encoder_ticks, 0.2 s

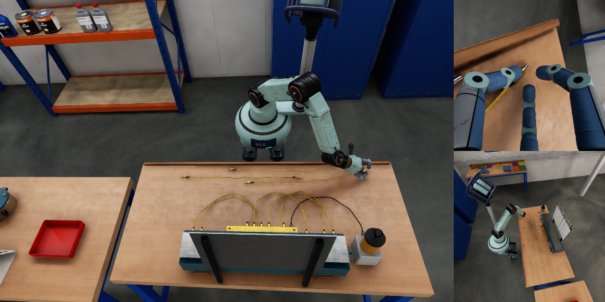R joints -38 39 106 -95 -41 98, 314 489 33, -19 74 -64, 76 52 38, 22, tips 0 -19 146, 16 9 146, -17 10 147. Torso joints 280. Base. Camera 1204 -18 1310, -62 -11 -78, -6 99 -10
1617,2496,3259,964,1586,3168,22,0,-19,146,16,9,146,-17,10,147,280,0,0,2048

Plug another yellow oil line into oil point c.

1618,2503,3259,969,1588,3161,22,0,-19,146,16,10,146,-17,9,147,280,0,0,2048
